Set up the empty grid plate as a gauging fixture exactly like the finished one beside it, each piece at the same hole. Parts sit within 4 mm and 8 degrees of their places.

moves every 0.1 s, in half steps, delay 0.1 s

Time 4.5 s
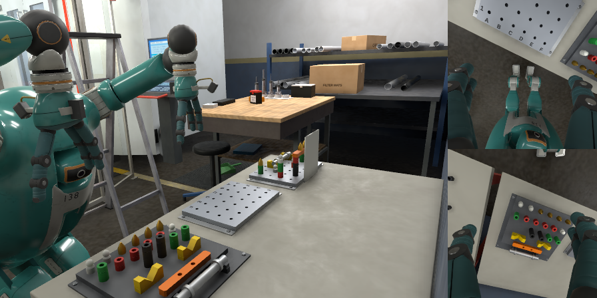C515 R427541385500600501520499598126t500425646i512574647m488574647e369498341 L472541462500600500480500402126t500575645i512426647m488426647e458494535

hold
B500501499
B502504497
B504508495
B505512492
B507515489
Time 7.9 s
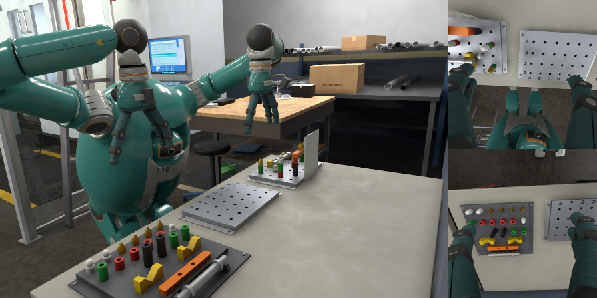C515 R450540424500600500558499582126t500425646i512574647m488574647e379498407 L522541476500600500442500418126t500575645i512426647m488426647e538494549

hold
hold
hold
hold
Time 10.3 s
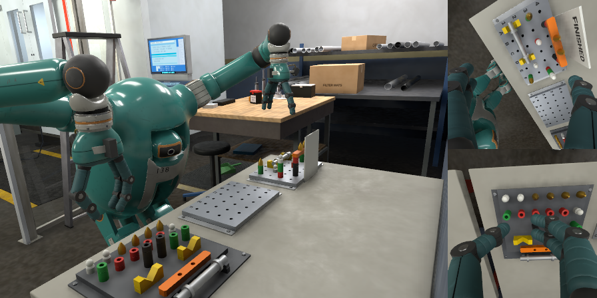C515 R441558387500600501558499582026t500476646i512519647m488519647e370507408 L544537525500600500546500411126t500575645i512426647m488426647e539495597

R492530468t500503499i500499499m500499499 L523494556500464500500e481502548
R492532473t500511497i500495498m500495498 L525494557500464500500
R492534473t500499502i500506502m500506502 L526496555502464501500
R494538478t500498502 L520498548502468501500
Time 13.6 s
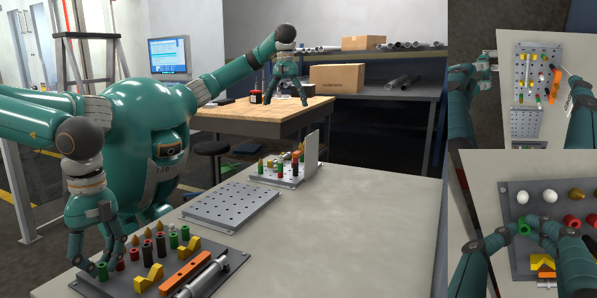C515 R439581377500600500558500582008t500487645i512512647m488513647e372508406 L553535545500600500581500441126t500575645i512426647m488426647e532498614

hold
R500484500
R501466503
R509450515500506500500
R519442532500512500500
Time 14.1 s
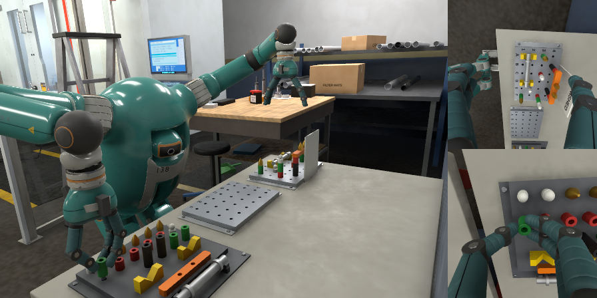C515 R439577377500600500558500582008t500487645i512512647m488512647e371508406 L553535545500600500581500441126t500575645i512426647m488426647e533498614

R532448556500516500500
R543462576500516500500
R548476584500518500500
R550484585500518500500e536480494
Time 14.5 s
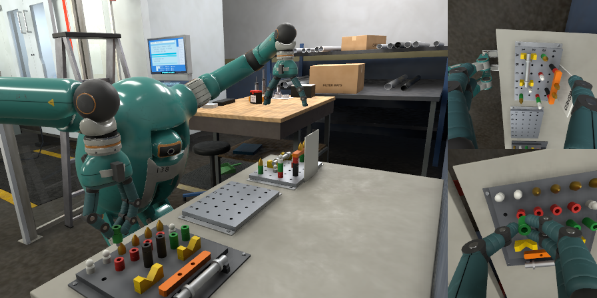C515 R445566389500600499566500575008t500487645i512512647m488512647e373506406 L553535545500600500581500441126t500575645i512426647m488426647e533498614

R549490587501518498500
R549492587501518498500
R548500589502520501500
R551502588503520499500
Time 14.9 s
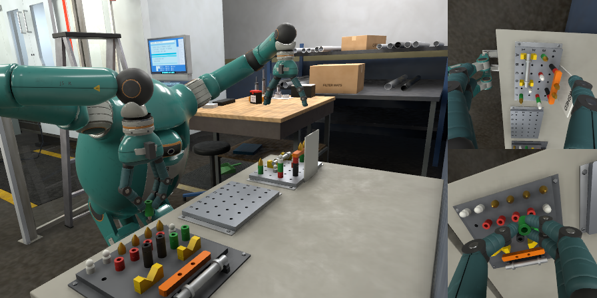C515 R456564408500600499576501565008t500487645i512512647m488512647e382502404 L553535545500600500581500441126t500575645i512426647m488426647e533498614

R551506588503518499500e568474499
R549510587501518498500m500493497e575470504
R547514586501518498500m500494498
R546520584501518498500m500493497
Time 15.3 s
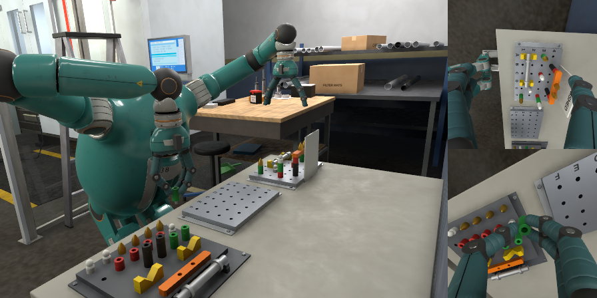C515 R468565430500600499585500552008t500487645i512512647m488512647e402496404 L553535545500600500581500441126t500575645i512426647m488426647e533498614

R539530570501516498500t500508497i500494498
R529534552503512499500t500509496i500493497m500492497
R516530529503508499500
R505522509
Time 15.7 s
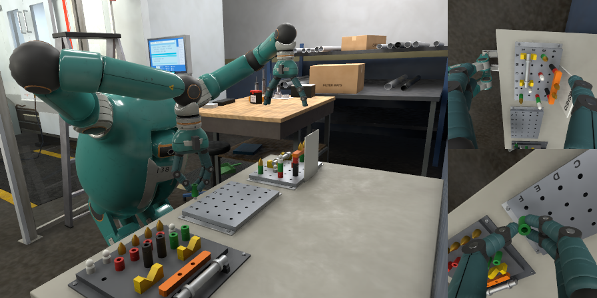C515 R476571443500600500590500543007t500487645i512511647m488512647e414495405 L553535545500600500581500441126t500575645i512426647m488426647e533498614

R499512502500502500500i500494498e504498502
Rt500506498i500496499m500494498e501494503
hold
hold
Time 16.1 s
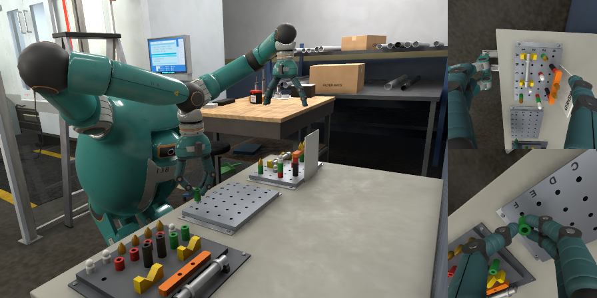C515 R476574444500600500591500541007t500487645i512512647m488512647e416495406 L553535545500600500581500441126t500575645i512426647m488426647e533499614

R496514498501500498500
R494524499502500496500
R494520499
R497510501
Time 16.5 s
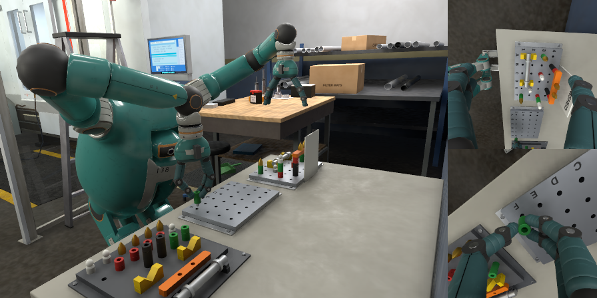C515 R476577444501600501591499541008t500487646i512512647m488512647e415496405 L553535545500600500581500441126t500575645i512426647m488426647e533499614

R500506500
R500506500
R500508500
R500510500
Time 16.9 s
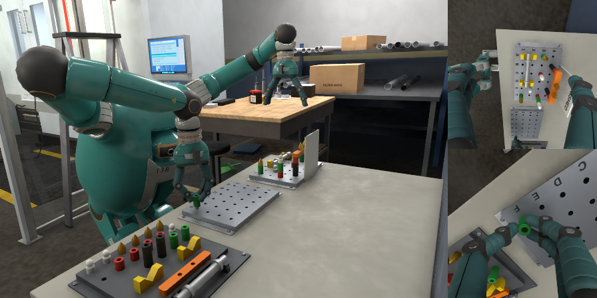C515 R475579444502600501591498541008t500487646i512512647m488512647e415497405 L553535545500600500581500441126t500575645i512426647m488426647e533499614

R500508500
R500508500
hold
hold
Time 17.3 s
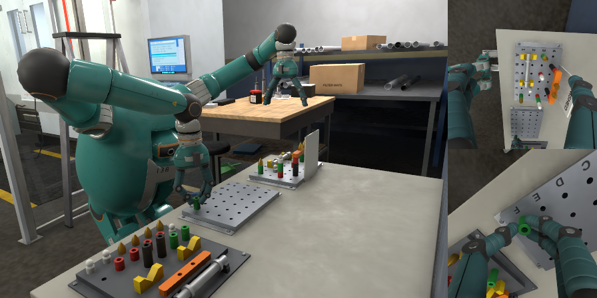C515 R475581444502600501591498541008t500487646i512512647m488512647e416498404 L553535545500600500581500441126t500575645i512426647m488426647e533499614

Rt500507497i500495498
hold
Rt500506498i500496498m500495498
Rt500502500i500499500m500498500
Rt500499500i500501500m500501500
Rt500498500i500502500m500502500
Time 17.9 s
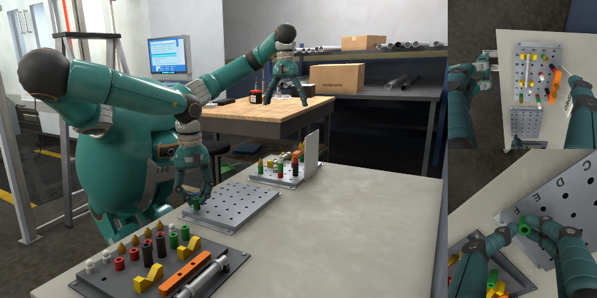C515 R475581444502600501591498541011t500485646i512513647m488513647e416498404 L553535545500600500581500441126t500575645i512426647m488426647e533499614

Rt500497500i500504500m500503500
Rt500496500i500505500m500504500
Rm500504500
hold
Rm500501500
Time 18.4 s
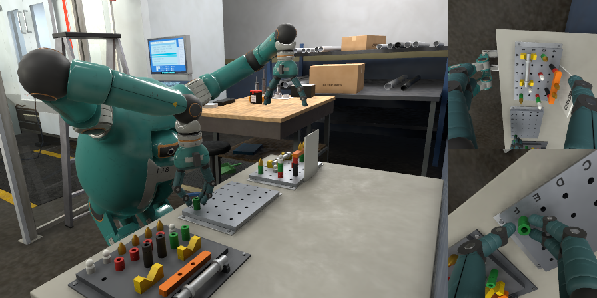C515 R475581444502600501591498541019t500481646i512518647m488518647e416498404 L553535545500600500581500441126t500575645i512426647m488426647e533499614

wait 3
R500484500
R497466497
R487456481500502500500
R472458464499506502500
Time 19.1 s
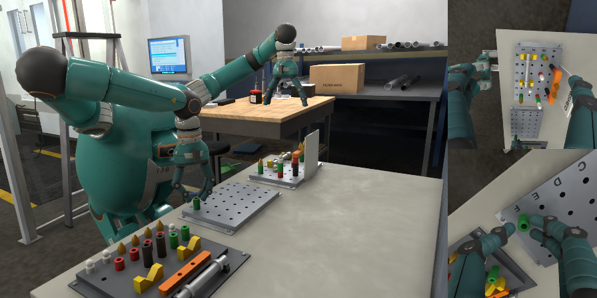C515 R475577444502600501591498541019t500481646i512518647m488518647e414497405 L553535545500600500581500441126t500575645i512426647m488426647e533499614

R458474447499508502500e430500495
R450494434499510502500e420510493
R447510433499510502500
R448520434499508502500
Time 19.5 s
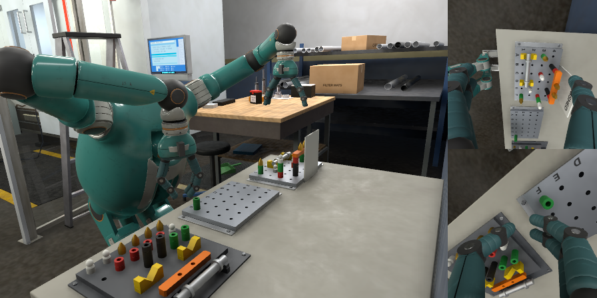C515 R465571431501600500594499535019t500481646i512518647m488518647e395499403 L553535545500600500581500441126t500575645i512426647m488426647e532498614

R455534443499508502500
R467540457499508502500
R482534477
R494522493
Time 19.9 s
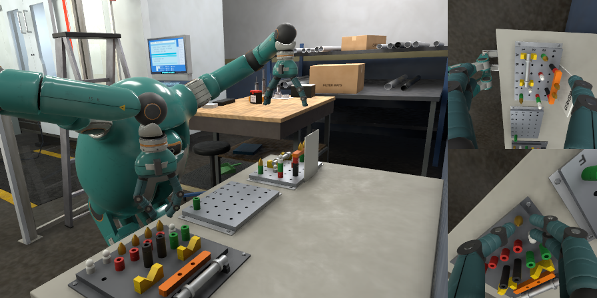C515 R457578421500600501595500530019t500481646i512518647m488518647e387503403 L553535545500600500581500441126t500575645i512426647m488426647e533498614

R500512500
hold
hold
hold
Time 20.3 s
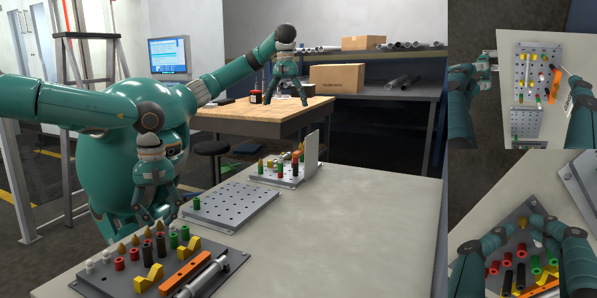C515 R456581420500600500596500529019t500481646i512518647m488518647e386504403 L553535545500600500581500441126t500575645i512426647m488426647e533498614

R497504501
R497508501
R497510501
R500508500
R500508500
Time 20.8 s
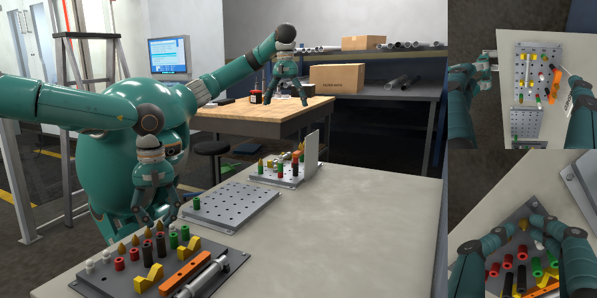C515 R456582420500600500596500529019t500481646i512518647m488518647e386504403 L553535545500600500581500441126t500575645i512426647m488426647e533498614

R500508500
hold
hold
Rt500505500i500495500m500495500
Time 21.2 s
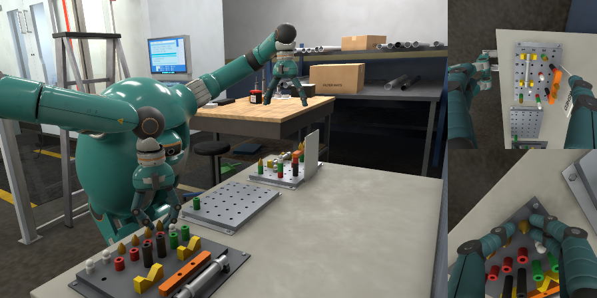C515 R456584420500600500596500529019t500481646i512518647m488518647e387505403 L553535545500600500581500441126t500575645i512426647m488426647e533498614

Rt500506500m500494500
Rt500506500i500495500m500494500
Rt500506500i500494500m500494500
Rt500501500i500494500m500498500
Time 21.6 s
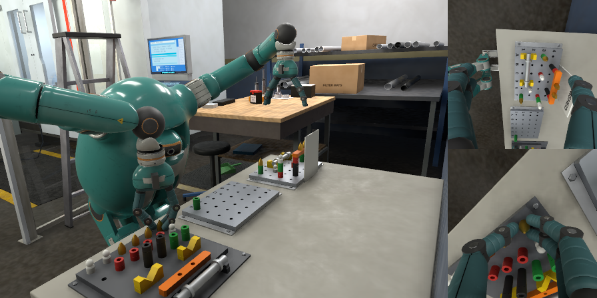C515 R456584420500600500596500529009t500487646i512513647m488513647e387505403 L553535545500600500581500441126t500575645i512426647m488426647e533498614

Rt500502499i500499500m500497499
Rt500506497i500498498m500495497
Rt500510496i500496497m500493497
Rt500509497m500494498
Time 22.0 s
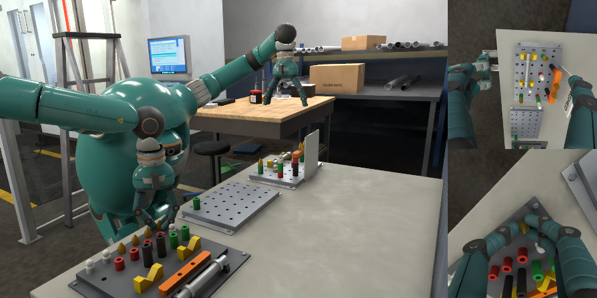C515 R456584420500600500596500529007t500488646i512511647m488511647e387505403 L553535545500600500581500441126t500575645i512426647m488426647e533498614

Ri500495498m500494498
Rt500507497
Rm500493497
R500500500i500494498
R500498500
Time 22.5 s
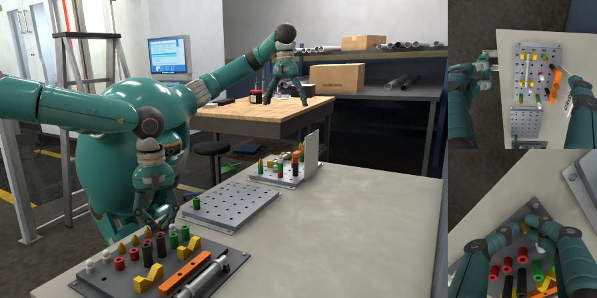C515 R456584420500600500596500529006t500489646i512511646m488512647e387505403 L553535545500600500581500441126t500575645i512426647m488426647e533498614

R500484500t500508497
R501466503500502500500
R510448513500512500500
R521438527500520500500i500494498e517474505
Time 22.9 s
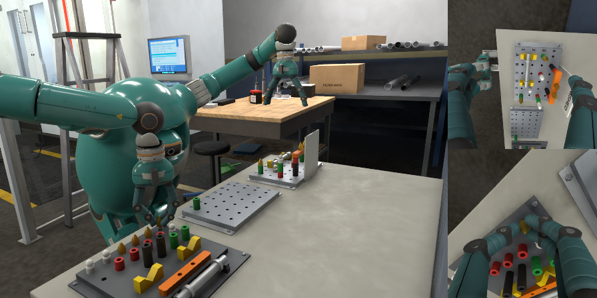C515 R456580420500600500596500529005t500489646i512511646m488511647e386504403 L553535545500600500581500441126t500575645i512426647m488426647e533498614

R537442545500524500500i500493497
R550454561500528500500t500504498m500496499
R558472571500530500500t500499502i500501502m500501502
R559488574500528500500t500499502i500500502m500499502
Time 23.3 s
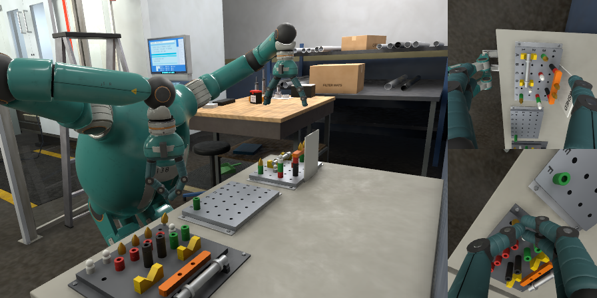C515 R463568430500600500599500511000t500495643i512506644m488506645e394498404 L553535545500600500581500441126t500575645i512426647m488426647e533499614

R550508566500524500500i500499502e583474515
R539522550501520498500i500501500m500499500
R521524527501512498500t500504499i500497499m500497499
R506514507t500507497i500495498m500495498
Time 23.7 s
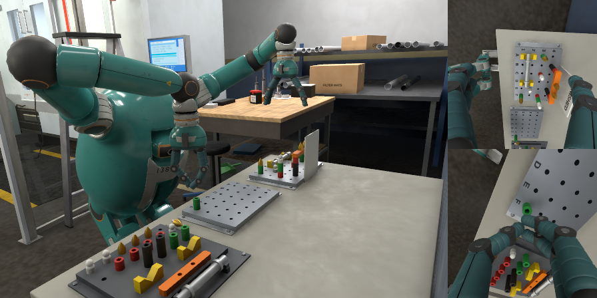C515 R475569444500600500600500491000t500494645i512507646m488505647e414493407 L553535545500600500581500441126t500575645i512426647m488426647e533498614

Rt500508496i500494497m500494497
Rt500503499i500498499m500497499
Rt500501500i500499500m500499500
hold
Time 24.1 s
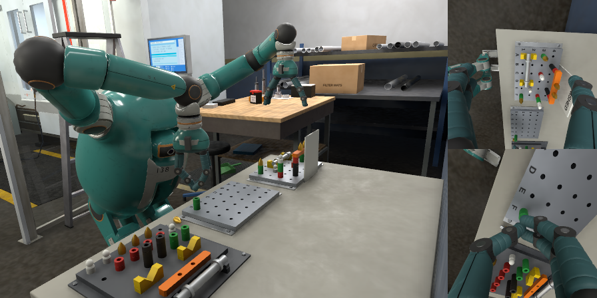C515 R475570444500600500600500491000t500497644i512505646m488504646e414493406 L553535545500600500581500441126t500575645i512426647m488426647e533498614

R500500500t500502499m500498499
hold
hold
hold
